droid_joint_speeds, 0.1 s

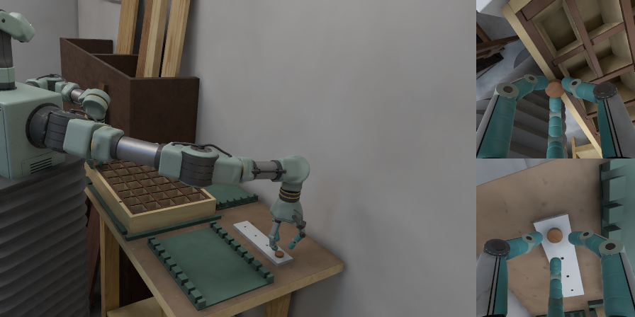R joints 72 82 -78 48 -119 101 8, 329 -760 52, 0 0 -100, -27 96 0, 42, tips 0 -29 147, 25 14 147, -25 14 146. L joints 86 12 -88 119 -132 119 37, 357 3 86, 0 7 -100, 87 -49 -3, 22, tips 0 18 146, 17 -10 146, -16 -10 146. Torso joints 379. Base. Camera -691 -1046 715, 85 38 -37, 44 -89 11

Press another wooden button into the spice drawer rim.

[0.00, 0.00, 0.00, 0.00, 0.00, 0.00, 0.00, 0.71, 0.000, 0.000, 0.000, 0.000, 0.000, 0.000, 0.000, 0.000, 0.000, -0.02, -0.04, -0.02, -0.04, -0.02, -0.01, 0.01, 0.95, 0.000, 0.000, 0.000, 0.000, 0.000, 0.000, 0.000, 0.000, 0.000, 0.000, 0.000, 0.000, 0.00]
